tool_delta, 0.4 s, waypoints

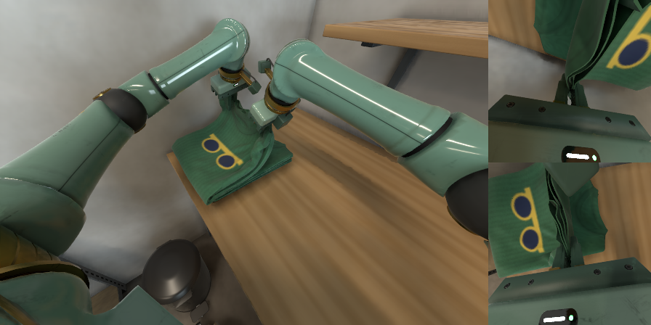R 52 255 406, -18 85 49, 81 -16 57, 6. L -47 254 549, -9 91 39, -80 17 -57, 8. Base. Head 28 44. Camera 422, 0 69 72, 100 0 0

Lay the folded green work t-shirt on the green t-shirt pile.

R478527537506500503499 L516473540494500503498 B500500500 E500500
